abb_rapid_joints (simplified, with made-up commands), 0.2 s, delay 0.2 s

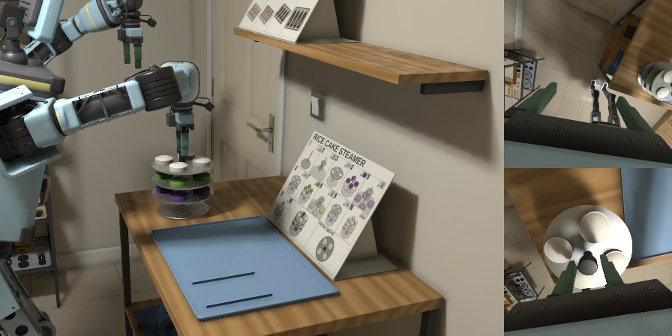R joints 125 24 -107 91 -73 82 71, 495 -104 199, 0 0 -100, -14 -99 0, 44. L joints 134 45 -88 81 -72 115 -139, 481 309 404, 0 0 -100, 0 -100 0, 110. Torso joints 485. Base. Camera -163 -1718 725, 46 83 -32, 88 -48 2
T_ROB_R: MoveAbsJ [124.6,24.2,-106.8,91.3,-72.5,81.5,71.0], v10, fine, tool0;
T_ROB_R: g_MoveTo 44.0;
T_ROB_L: MoveAbsJ [134.5,45.1,-88.1,81.1,-71.7,114.9,-139.5], v10, fine, tool0;
T_ROB_L: g_MoveTo 110.0;
Set_torso [485.2];
Set_base [0.0,0.0,0.0];

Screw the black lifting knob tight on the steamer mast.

T_ROB_R: MoveAbsJ [121.2,25.0,-102.2,91.3,-75.6,84.5,22.2], v100, fine, tool0;
T_ROB_L: MoveAbsJ [134.4,45.1,-88.2,81.2,-71.7,114.9,-139.5], v10, fine, tool0;
Set_base [0.0,-0.1,0.0];
